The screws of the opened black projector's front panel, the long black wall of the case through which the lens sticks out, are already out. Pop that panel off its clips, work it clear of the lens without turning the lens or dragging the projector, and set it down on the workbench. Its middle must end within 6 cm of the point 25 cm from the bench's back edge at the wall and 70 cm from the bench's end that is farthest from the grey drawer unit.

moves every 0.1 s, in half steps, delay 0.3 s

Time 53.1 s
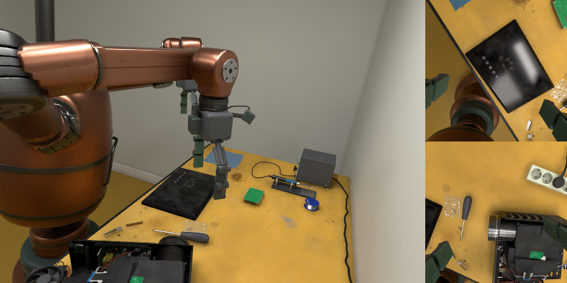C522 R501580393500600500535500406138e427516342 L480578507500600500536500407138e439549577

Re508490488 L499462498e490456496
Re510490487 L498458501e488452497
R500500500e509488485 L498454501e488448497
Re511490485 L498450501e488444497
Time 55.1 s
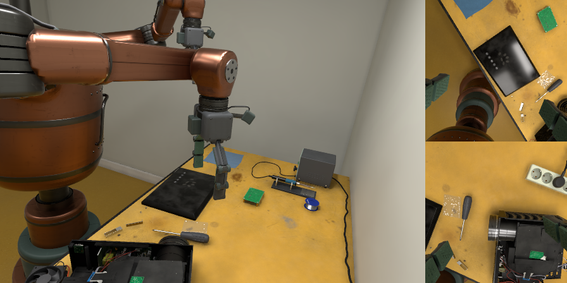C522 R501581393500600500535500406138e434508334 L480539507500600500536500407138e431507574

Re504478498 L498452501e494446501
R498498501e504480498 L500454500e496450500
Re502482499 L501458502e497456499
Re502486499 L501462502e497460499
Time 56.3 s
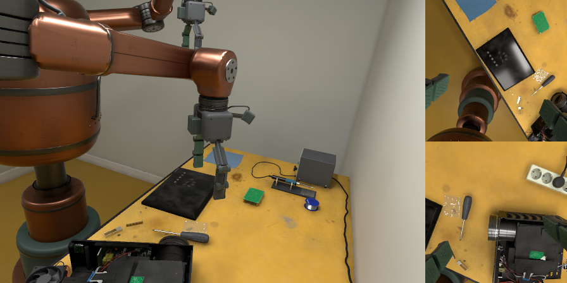C522 R501581393500600500535500406138e435501333 L480520507500600500536500407138e429487573

R487508499500504500460
R470520495500508500460
R451536493500512500460
R435546491500514500460
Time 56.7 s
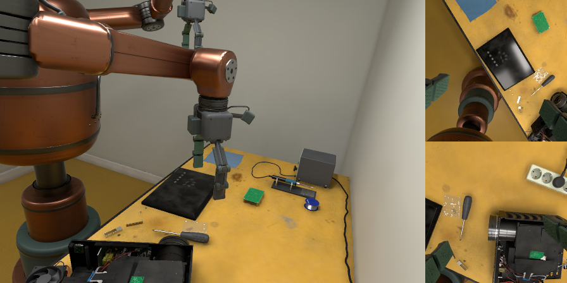C522 R501581393500600500535500406138e435501333 L480519507500600500536500407138e429486573

R424556489500518500460
R412566488500522500460
R407570485500524500460
R403574487500524500460
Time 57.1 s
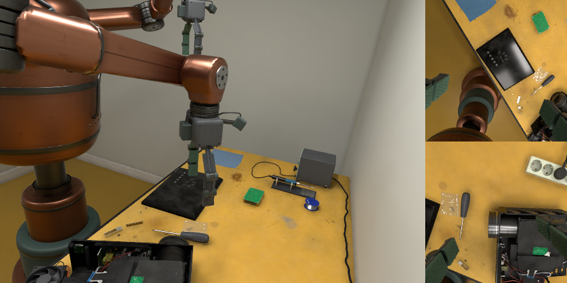C522 R495585392500600500530500405119e432498332 L480519507500600500535500407138e429486573

R403572487500524500460
R406570488502522499460
R415562489502520499460
R424556491502518499464
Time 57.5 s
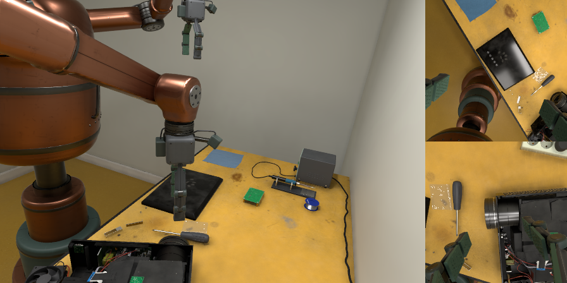C522 R482596390500600499519499402083e427492330 L480519507500600500536500407138e429486573

R440544493500514500500
R454534494501512502500
R470520495
hold
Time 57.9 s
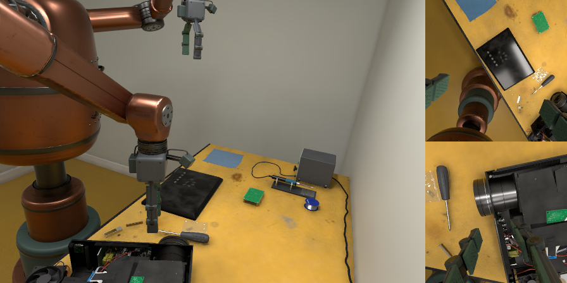C522 R468606388501600500507500400047e423490328 L480519507500600500536500407138e429486573

R493504499
hold
hold
hold
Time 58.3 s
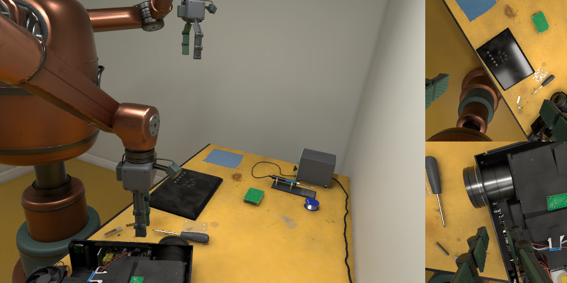C522 R463611387500600500502500400029e422490328 L480519507500600500536500407138e429486573

R501510502
R501520502
R503534503499500498500
R505540502
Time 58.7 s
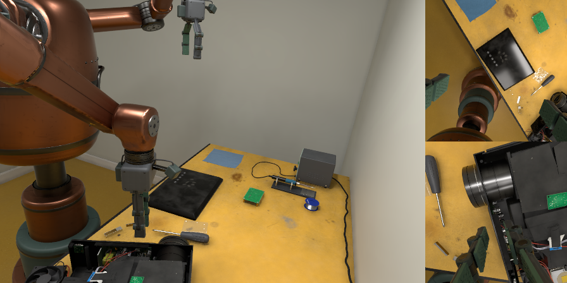C522 R462611387500600500502500400029e422490328 L480519507500600500536500407138e429486573

R504546505
R504546505
R501542506
R501536506
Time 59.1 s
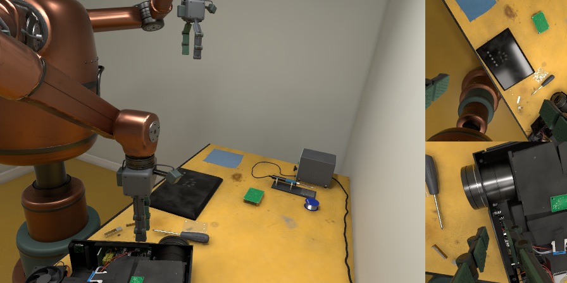C522 R463615387500600500502500400029e421497327 L480519507500600500536500407138e429486573

R499528509
R500520511
hold
R501504506
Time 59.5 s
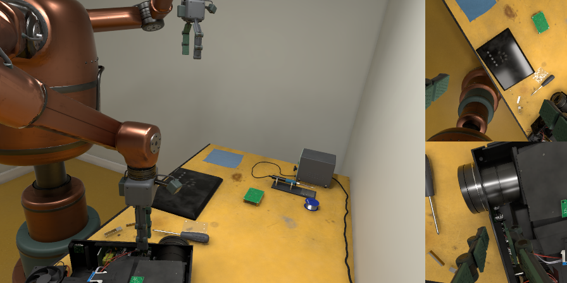C522 R463622388500600500502500400029e420507326 L480519507500600500536500407138e429486573

hold
R499500503500500500500
hold
hold
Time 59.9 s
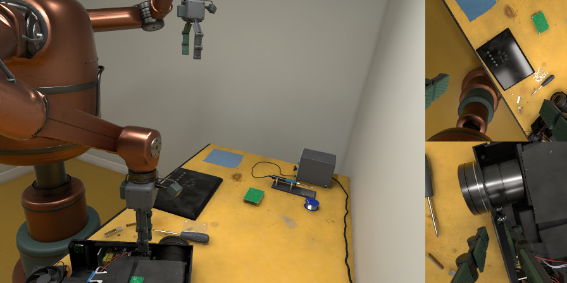C522 R463624389501600500502500400029e420511326 L480519507500600500536500407138e429486573

R499500503500500500471
hold
hold
hold
hold
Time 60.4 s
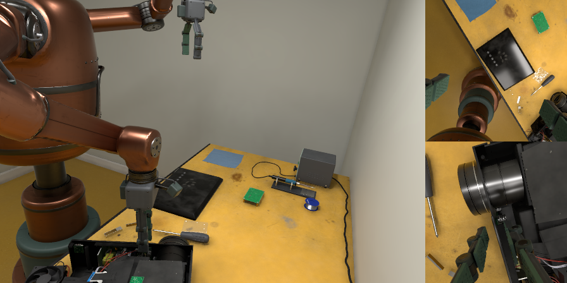C522 R464624389501600499502499400029e420511326 L480519507500600500536500407138e429486573

hold
hold
hold
hold
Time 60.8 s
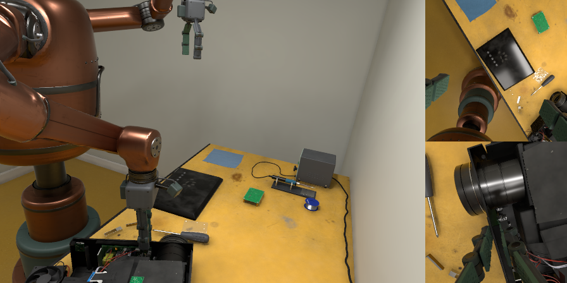C522 R464624389501600499502499400016e420512326 L480519507500600500536500407138e429486573

hold
hold
hold
R498498501
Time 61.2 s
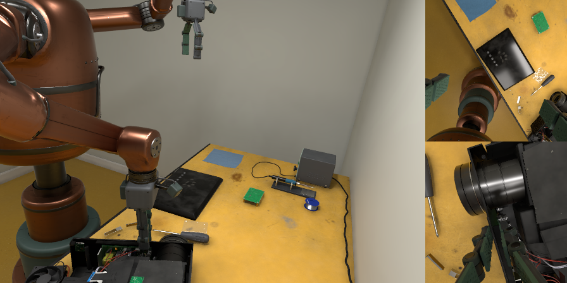C522 R464624389501600500502500400015e420511326 L480519507500600500536500407138e429486573

hold
R498498501
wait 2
R498498505503500501500
R498498512507500501500
R498498520509500501500
R497498529512500502500
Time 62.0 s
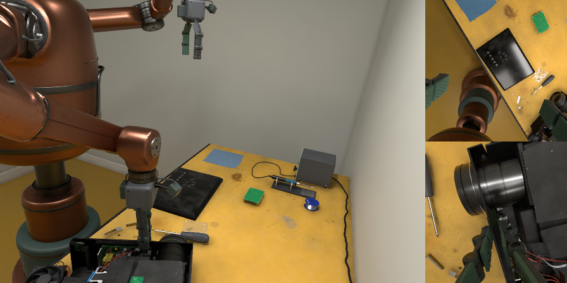C522 R463624389501600499502499400015e420511326 L480519507500600500536500407138e429486573

R498498536511500500500
R498498542509500501500
R499498544
R499500544
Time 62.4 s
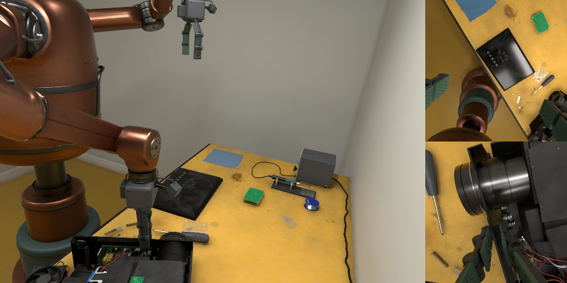C522 R463624392501600503502503400015e420511326 L480519507500600500536500407138e429486573

R499500533
R499498524
hold
hold
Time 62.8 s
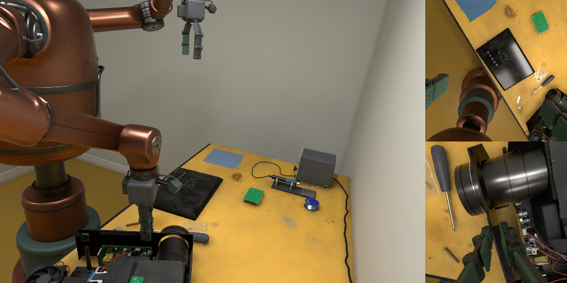C522 R463624398501600507502507400015e420516327 L480519507500600500536500407138e429486573

hold
hold
R499480513
R500460526
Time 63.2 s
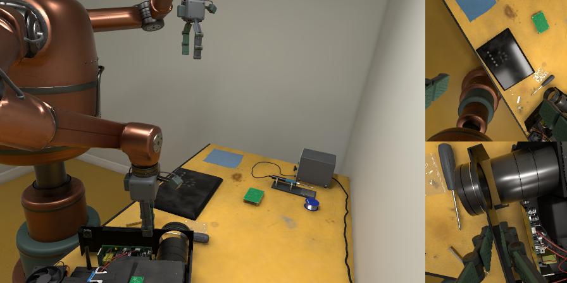C522 R463624401501600507502507400015e421518327 L480519507500600500536500407138e429486573

R511438541
R529428548
R567440541
R603462528
R632484513
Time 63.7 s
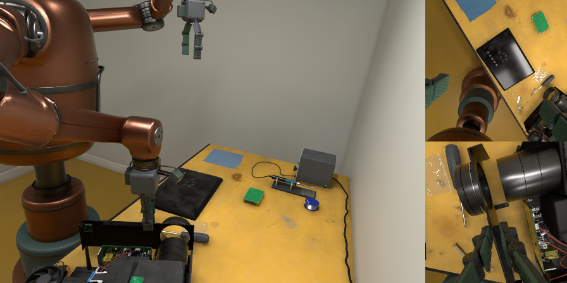C522 R463620404501600507502507400015e422517328 L480519507500600500536500407138e429486573

R644496506
R649500504
R649502502
R649502502
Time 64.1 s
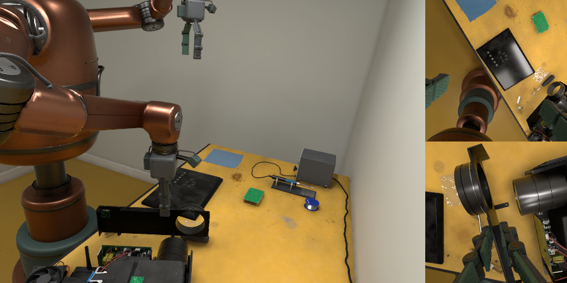C522 R476613409500600507502507400015e430520332 L480519507500600500536500407138e429486573

R649502502
R649502504
R649504502
R649504502
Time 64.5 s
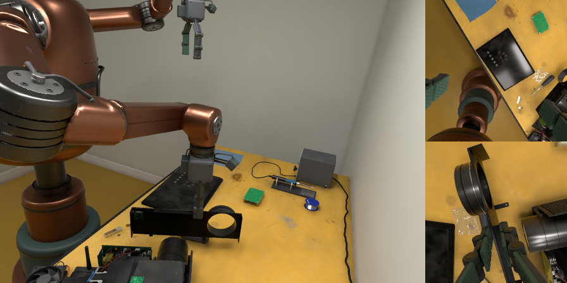C522 R499613409500600507502507400015e440528340 L480519507500600500536500407138e429486573

R649504502
R647504503
R642506502
R627518502
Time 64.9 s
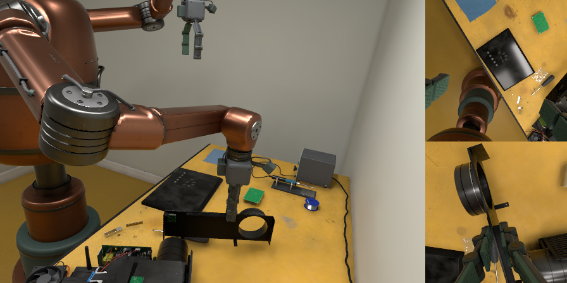C522 R523614409499600507502507400015e451534352 L480519507500600500536500407138e429486573

R607532500
R578542499
R553544497
R530538498
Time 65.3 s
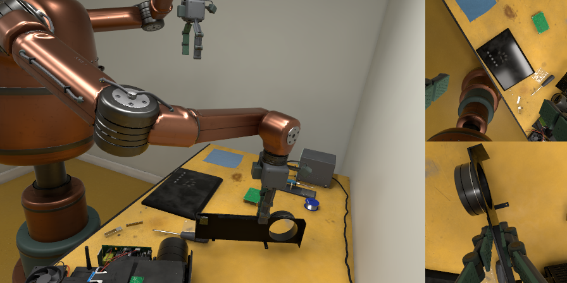C522 R545615410499600508502508400015e464537369 L480519507500600500536500407138e429486573

R514530496
R504522498
R501518497
hold
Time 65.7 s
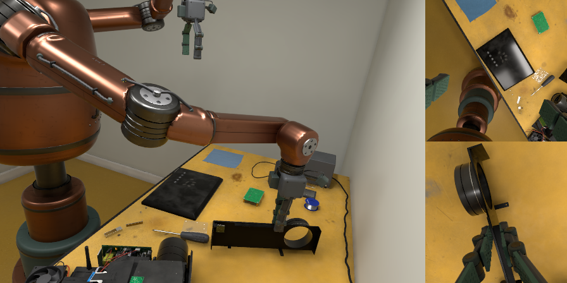C522 R555622410500600507502507400015e470538383 L480519507500600500536500407138e429486573

hold
hold
R498500501
hold
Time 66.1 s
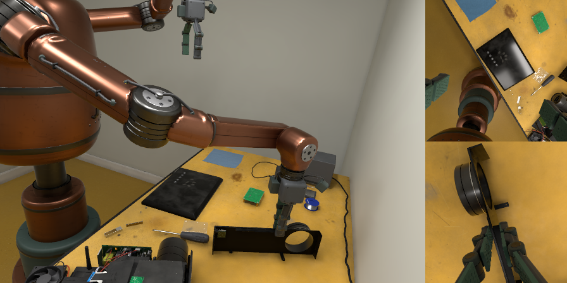C522 R556625409501600507502507400015e470540385 L480519507500600500536500407138e429486573

hold
hold
R500500500500500500525
hold
hold
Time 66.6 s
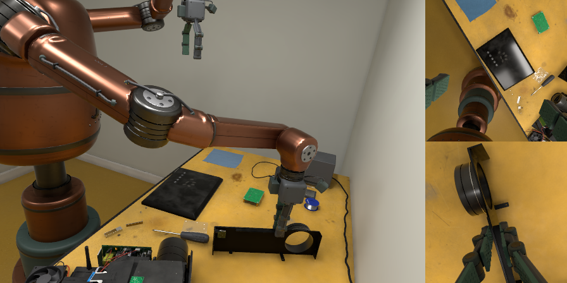C522 R556625410501600507502507400015e470540385 L480519507500600500536500407138e429486573

hold
hold
hold
R498496501
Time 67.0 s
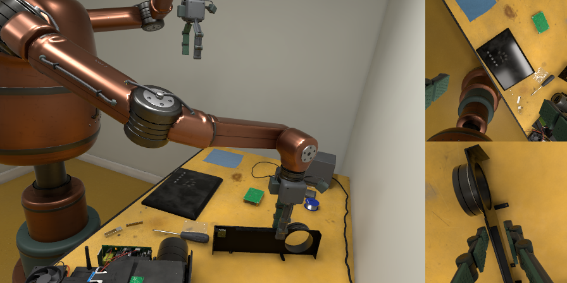C522 R556626409501600507502507400034e470540385 L480519507500600500536500407138e429486573

R498480501
R496458502
R490434502e496470460
R481416506
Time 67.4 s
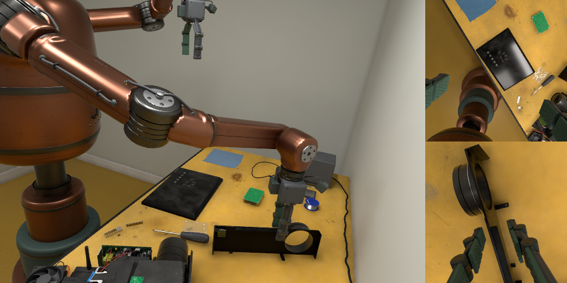C522 R556625410501600507502507400040e470540385 L480519507500600500536500407138e429486573

R465412509
R453416513
R452428514501500502500
R455442513
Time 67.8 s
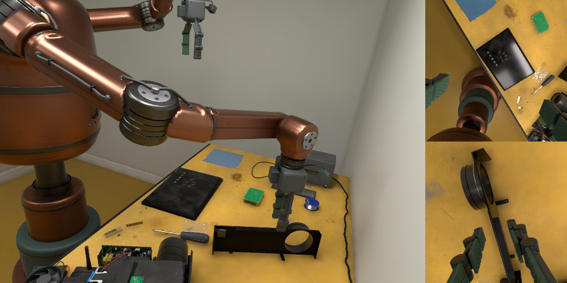C522 R555616410501600507502507400040e470536380 L480519507500600500536500407138e429486573

R469462509
hold
hold
hold
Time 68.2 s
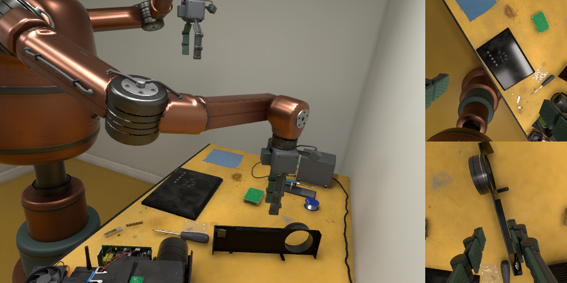C522 R548605412501600507502507400040e466532370 L480519507500600500536500407138e429486573

hold
hold
hold
hold
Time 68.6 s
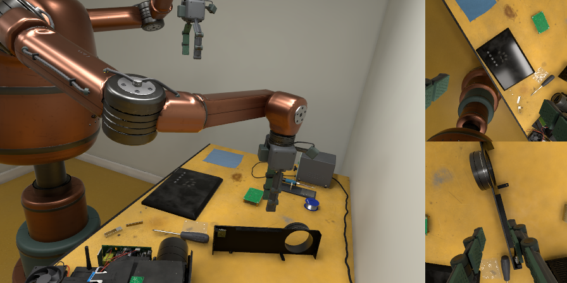C522 R546603412500600507502507400040e465531369 L480519507500600500536500407138e429486573

hold
hold
hold
hold
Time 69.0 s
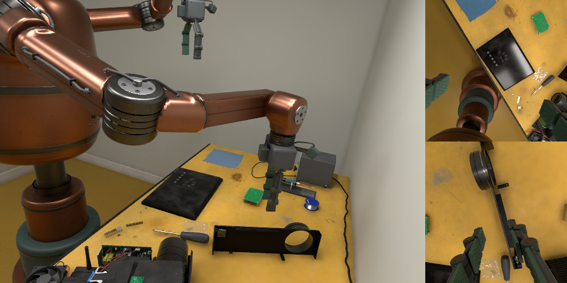C522 R546603412500600507502507400040e465531369 L480519507500600500536500407138e429486573

hold
hold
hold
hold
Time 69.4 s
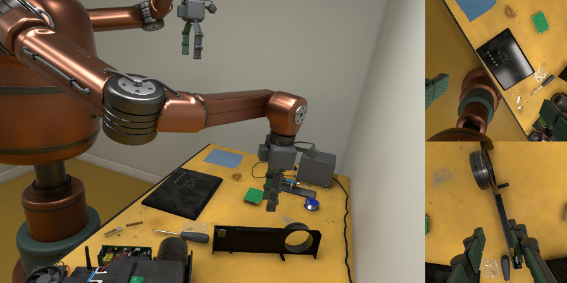C522 R546603412500600507502507400040e465531369 L480519507500600500536500407138e429486573

done
